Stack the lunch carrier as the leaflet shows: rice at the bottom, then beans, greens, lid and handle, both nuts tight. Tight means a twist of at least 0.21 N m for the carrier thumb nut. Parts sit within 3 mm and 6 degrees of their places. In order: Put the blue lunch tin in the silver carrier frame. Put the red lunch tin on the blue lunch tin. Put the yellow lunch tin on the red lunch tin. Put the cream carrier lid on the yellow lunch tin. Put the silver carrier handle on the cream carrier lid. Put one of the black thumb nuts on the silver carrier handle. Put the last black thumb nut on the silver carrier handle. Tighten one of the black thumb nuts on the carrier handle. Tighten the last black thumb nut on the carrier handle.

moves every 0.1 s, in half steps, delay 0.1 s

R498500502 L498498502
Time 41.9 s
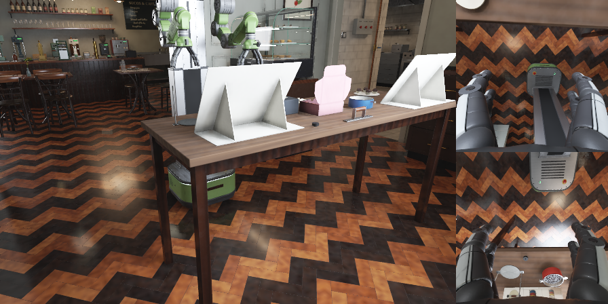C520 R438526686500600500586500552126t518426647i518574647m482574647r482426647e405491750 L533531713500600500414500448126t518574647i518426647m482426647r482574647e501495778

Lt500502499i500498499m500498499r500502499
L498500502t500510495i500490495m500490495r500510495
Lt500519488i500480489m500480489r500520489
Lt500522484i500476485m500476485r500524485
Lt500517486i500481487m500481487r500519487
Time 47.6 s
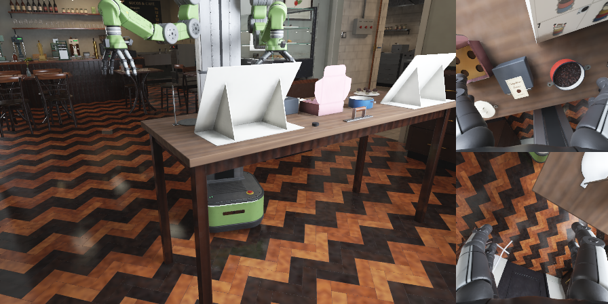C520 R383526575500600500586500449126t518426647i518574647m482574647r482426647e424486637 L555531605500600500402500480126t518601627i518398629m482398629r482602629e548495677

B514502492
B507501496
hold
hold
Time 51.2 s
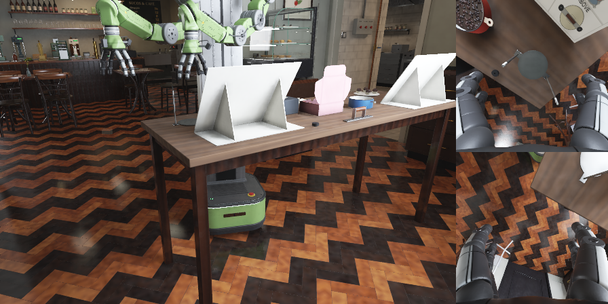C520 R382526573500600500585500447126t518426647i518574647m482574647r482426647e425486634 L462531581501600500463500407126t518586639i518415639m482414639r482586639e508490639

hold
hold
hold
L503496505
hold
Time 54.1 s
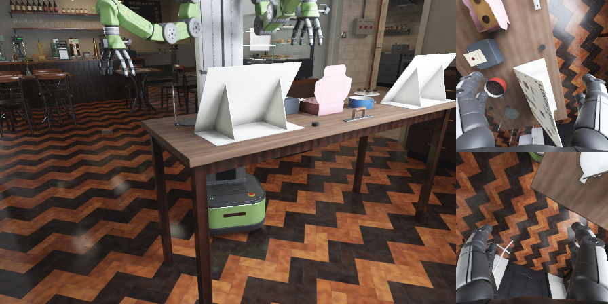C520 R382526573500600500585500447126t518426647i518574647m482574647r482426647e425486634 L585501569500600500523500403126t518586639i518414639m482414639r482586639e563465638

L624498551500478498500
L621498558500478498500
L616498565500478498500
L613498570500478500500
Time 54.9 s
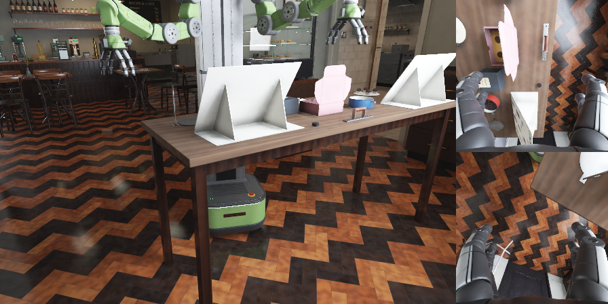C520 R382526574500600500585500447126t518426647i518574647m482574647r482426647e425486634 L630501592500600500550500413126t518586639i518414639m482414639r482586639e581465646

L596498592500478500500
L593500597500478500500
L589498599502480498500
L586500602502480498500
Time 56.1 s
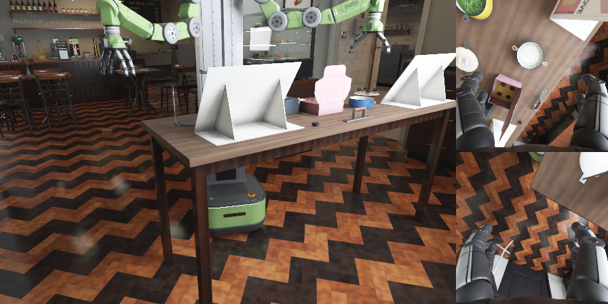C520 R382526574500600500585500447126t518426647i518574647m482574647r482426647e425486634 L680515649499600500584501445126t518586639i518414639m482414639r482586639e608470669

L513628522500482498500
L504632511500484498500
L498632502499486496500
L496626499499486496500
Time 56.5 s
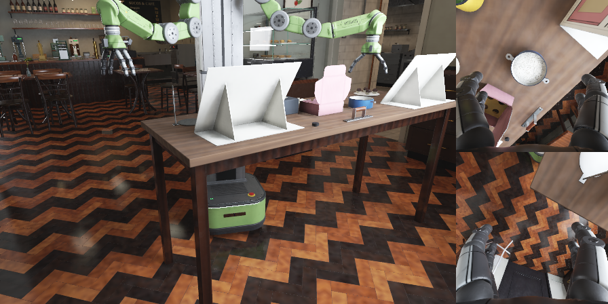C520 R382526574500600500585500447126t518426647i518574647m482574647r482426647e425486634 L684541653499600500590501456126t518586639i518414639m482414639r482586639e610482672

L498606498499490496500
L498580498500494498500
L498544498
hold
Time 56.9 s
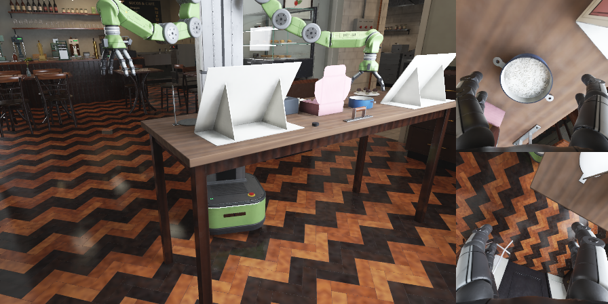C520 R382526574500600500585500447126t518426647i518574647m482574647r482426647e425486634 L684561653499600500593501462126t518586639i518414639m482414639r482586639e610488672

hold
hold
hold
hold
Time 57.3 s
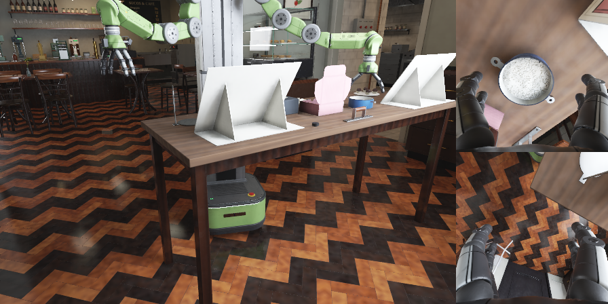C520 R382526574500600500585500447126t518426647i518574647m482574647r482426647e425486634 L683562653500600500593500462126t518586639i518414639m482414639r482586639e609489672

L498498498
L496500499
hold
L496498501
hold
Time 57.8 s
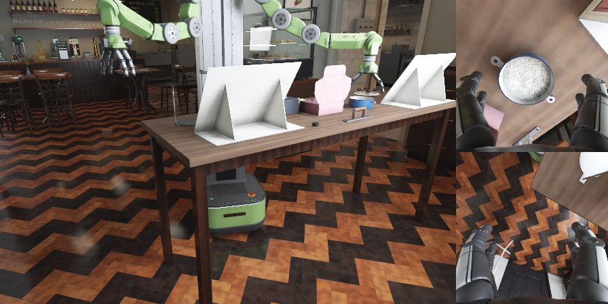C520 R382526574500600500585500447126t518426647i518574647m482574647r482426647e425486634 L683562653500600500593500462126t518586639i518414639m482414639r482586639e609489672

hold
L484508493
L473520487
L473538489500502500500
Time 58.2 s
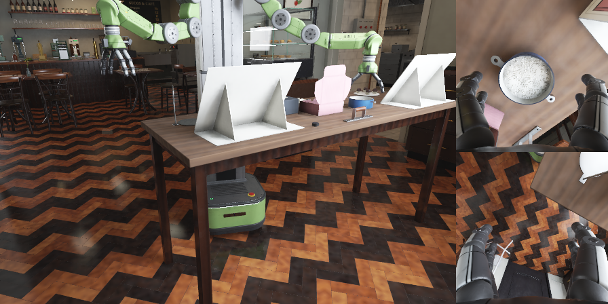C520 R382526574500600500585500447126t518426647i518574647m482574647r482426647e425486634 L681563652500600500593500462126t518586639i518414639m482414639r482586639e607492671

L487548495t500495503i500502502m500503502r500497502
L494548499i500504502m500504502r500496502
L498538500t500486506i500518508m500518508r500482508
L500522502t500499501i500503502m500503502r500497502
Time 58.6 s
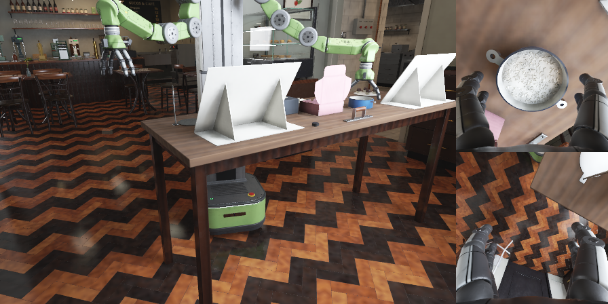C520 R382526573500600500585500447126t518426647i518574647m482574647r482426647e425486634 L679572650500600500592501461126t518581642i518417641m482418641r482582641e607493671

Lt500493503i500513505m500512505r500488505
Lt500503499i500496499m500496499r500504499
Lt500504498i500495498m500495498r500505498
hold
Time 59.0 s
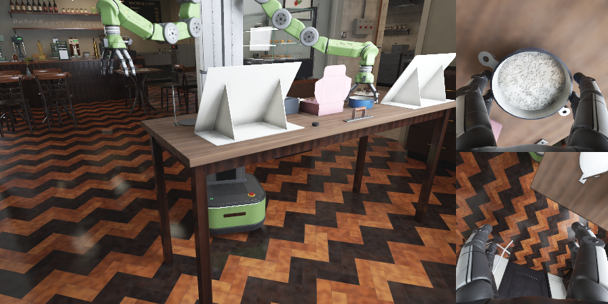C520 R382526574500600500585500447126t518426647i518574647m482574647r482426647e425486634 L679575651500600500592500461126t518577645i518425645m482425645r482575645e607493671

Lm500496498r500504498
hold
hold
L498500500t500491505i500505503m500504503r500496503
Lt500489505i500507504m500507504r500493504
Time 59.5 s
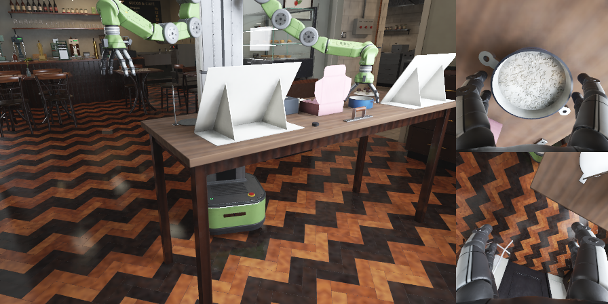C520 R382526574500600500585500447126t518426647i518574647m482574647r482426647e425486634 L679574650500600500592500461126t518581642i518420643m482419643r482581643e607493671

Lt500488503i500512503m500513503r500487503
L498498500i500512502m500514502r500486502
Li500506500m500506500r500494500
Li500504500m500504500r500496500
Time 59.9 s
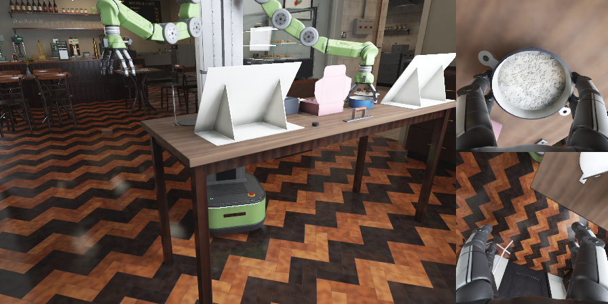C520 R382526574500600500585500447126t518426647i518574647m482574647r482426647e425486634 L679575650500600500592500461119t518567647i518433647m482434647r482566647e607493671

Lt500499500i500499500m500499500r500501500
Lt500498500
Lt500496500
Lt500490502i500519503m500519503r500481503
Lt500477503i500539502m500538502r500462502
Lt500466502i500553498m500553497r500448497
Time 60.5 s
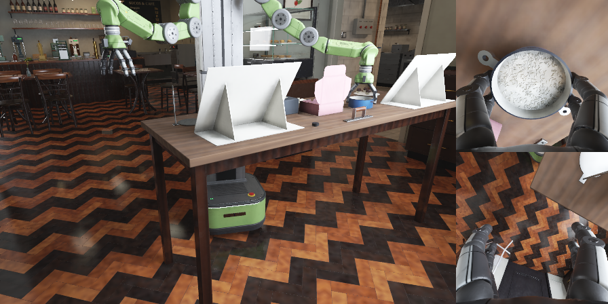C520 R382526574500600500585500447126t518426647i518574647m482574647r482426647e425486634 L679575650500600500592500461113t519564647i518435647m482436647r482564647e607493671

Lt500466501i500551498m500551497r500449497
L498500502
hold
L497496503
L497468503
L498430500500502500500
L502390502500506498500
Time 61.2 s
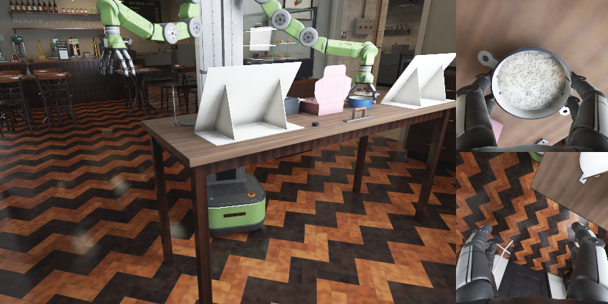C520 R383526573500600500585500447126t518426647i518574647m482574647r482426647e425486634 L679571650500600500592500461111t519563647i518436647m482436647r482563647e605494671

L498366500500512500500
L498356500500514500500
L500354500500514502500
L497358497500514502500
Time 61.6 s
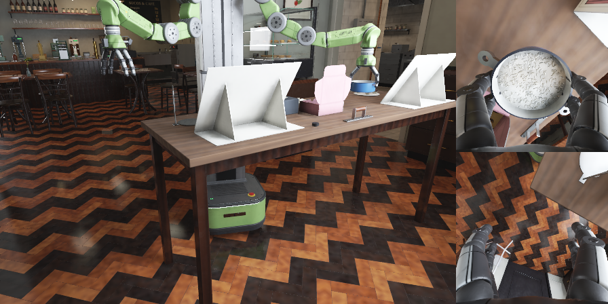C520 R382526574500600500585500447126t518426647i518574647m482574647r482426647e425486634 L679545650501600500589499454090t520554649i518448649m482449649r482551649e605488671

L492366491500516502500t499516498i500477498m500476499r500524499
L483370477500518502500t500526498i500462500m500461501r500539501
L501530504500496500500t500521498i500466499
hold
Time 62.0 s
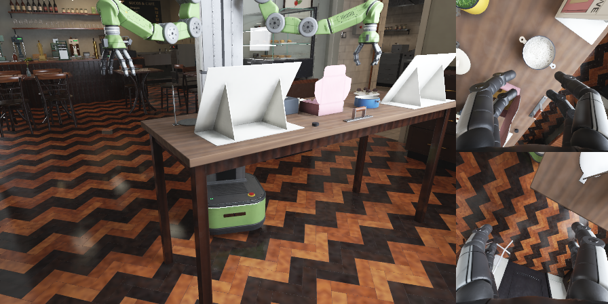C520 R382526574500600500585500447126t518426647i518574647m482574647r482426647e425486634 L677520647502600499583498445088t518555647i518450648m482450648r482550648e606481670

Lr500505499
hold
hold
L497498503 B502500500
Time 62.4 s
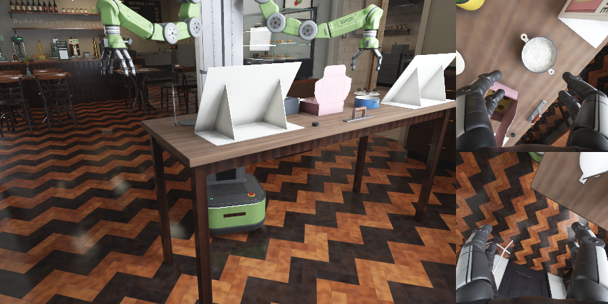C520 R383526574500600500585500447126t518426647i518574647m482574647r482426647e425486634 L679532650501600500586499450100t519558647i518442647m482443647r482558647e605485671

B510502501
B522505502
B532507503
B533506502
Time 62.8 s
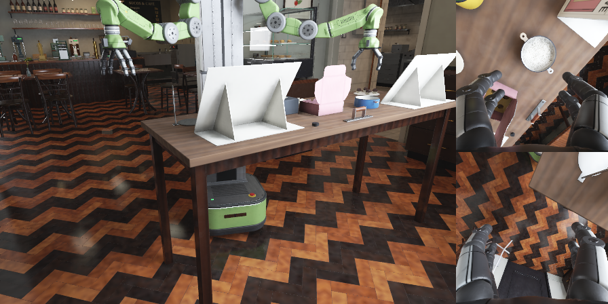C520 R384525570500600499585499448126t518426647i518574647m482574647r482426647e428486626 L680531647502600499587498450100t519558647i518442647m482443647r482558647e608485664

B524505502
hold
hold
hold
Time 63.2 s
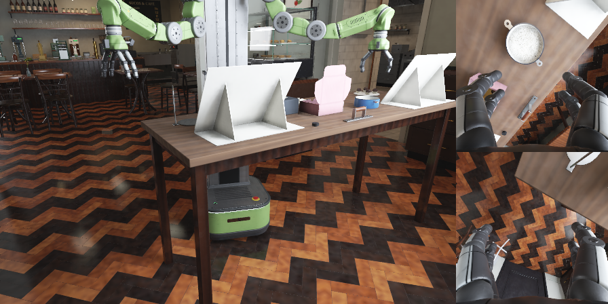C520 R390526557499600501585501448126t518426647i518574647m482574647r482426647e431486621 L685533635501600501587500450100t519558647i518442647m482443647r482558647e611485659

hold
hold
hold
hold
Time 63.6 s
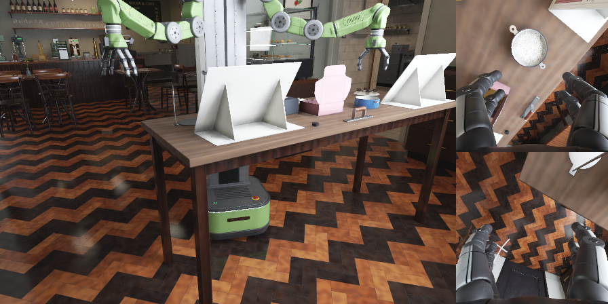C520 R388525562500600499585499448126t518426647i518574647m482574647r482426647e430486621 L683531641501600499587498451100t519558647i518442647m482443647r482558647e611485659

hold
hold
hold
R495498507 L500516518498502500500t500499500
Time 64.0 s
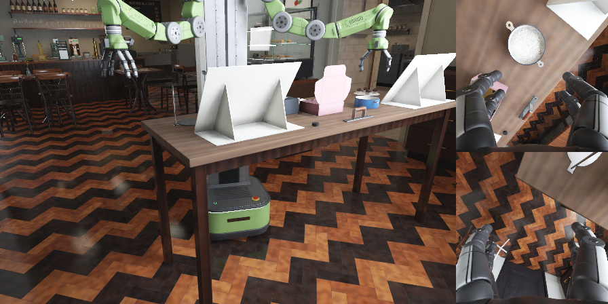C520 R389526559500600500585500448126t518426647i518574647m482574647r482426647e431486620 L684533637501600500587499450100t519558647i518442647m482443647r482558647e611485659

R498500502 L507542525498504502500t500501500i500499500m500498500r500501500
L515560530500508502500t500507500i500493500m500493500r500507500
L517562531500512500500t500503500i500498500m500498500r500502500
L515560532500514498500t500506500i500494500m500494500r500506500
